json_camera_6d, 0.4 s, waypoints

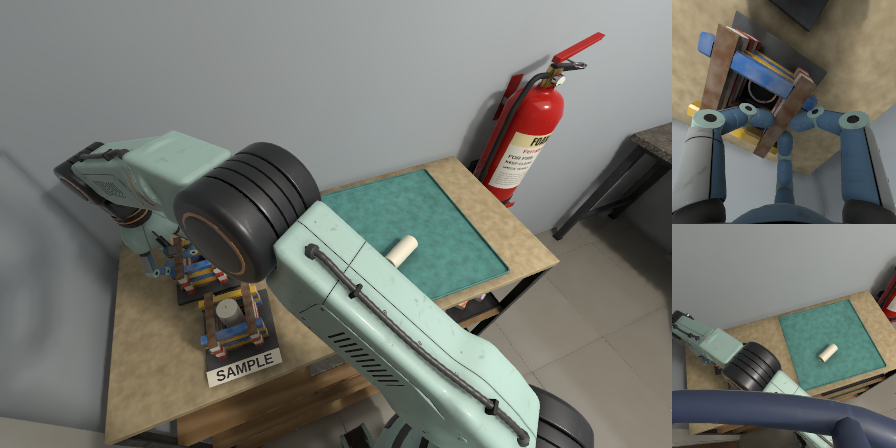R -348 78 657, 8 62 78, -93 33 -17, 18, tips 0 -21 133, 13 9 131, -13 9 131. Base. Head -22 51. Camera 1533, 0 -63 -77
{"arm": {"position": [-0.348, 0.078, 0.657], "rotation": [0.362, 0.712, -0.602, -0.929, 0.330, -0.168], "gripper": 0.018, "thumb": [0.000, -0.021, 0.133], "index": [0.013, 0.009, 0.131], "middle": [-0.013, 0.009, 0.131]}, "base": [0.000, 0.000, 0.000], "head": [-0.378, 0.886]}

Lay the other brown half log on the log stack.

{"arm": {"position": [-0.348, 0.071, 0.649], "rotation": [0.363, 0.712, -0.601, -0.928, 0.331, -0.169], "gripper": 0.032, "thumb": [0.000, -0.022, 0.133], "index": [0.021, 0.012, 0.133], "middle": [-0.021, 0.012, 0.133]}, "base": [0.000, 0.000, 0.000], "head": [-0.377, 0.885]}
